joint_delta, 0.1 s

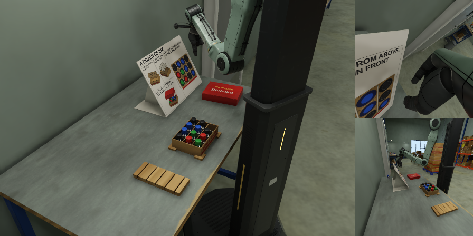R joints 5 6 114 -23 -94 25, 553 -108 191, -12 -5 -99, 77 -63 -6, 19, tips 19 29 148, 20 83 150, 8 53 89, -13 48 80. Torso joints 839. Base. Camera -758 865 842, 70 -45 -56, -55 -84 -1

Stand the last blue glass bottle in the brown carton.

R531561420502522512499t500500500i500500500m500500500r500500500 B500500500
